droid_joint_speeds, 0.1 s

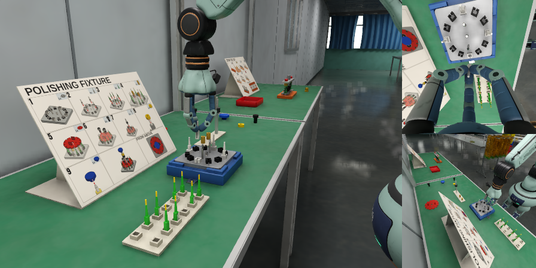R joints 3 23 99 -1 47 -142, 488 -34 145, 2 -2 -100, -76 64 -3, 2, tips 0 -10 147, 9 4 146, -7 4 146. Torso joints 255. Base. Camera 174 649 347, 39 -88 -29, -91 -41 0

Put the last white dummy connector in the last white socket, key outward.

[-0.16, 0.15, 0.11, -0.50, -0.28, 0.66, 1.00, 0.000, 0.000, 0.000, 0.000, 0.000, 0.000, 0.000, 0.000, 0.000, 0.000, 0.000, 0.000, 0.00]
